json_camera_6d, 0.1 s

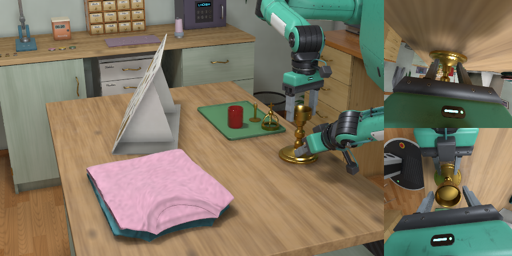R 302 -40 1436, 1 93 37, -83 22 -51, 73. L 319 63 1444, -33 29 90, -91 17 -38, 45. Camera 646, -2 -92 -38
{"right": {"position": [0.302, -0.040, 1.436], "rotation": [0.557, 0.305, -0.773, -0.831, 0.218, -0.512], "gripper": 0.073}, "left": {"position": [0.319, 0.063, 1.444], "rotation": [0.269, 0.940, -0.208, -0.907, 0.174, -0.385], "gripper": 0.045}}

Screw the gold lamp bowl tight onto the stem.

{"right": {"position": [0.301, -0.038, 1.436], "rotation": [0.557, 0.305, -0.772, -0.830, 0.219, -0.513], "gripper": 0.067}, "left": {"position": [0.319, 0.070, 1.446], "rotation": [0.273, 0.936, -0.221, -0.907, 0.174, -0.384], "gripper": 0.045}}
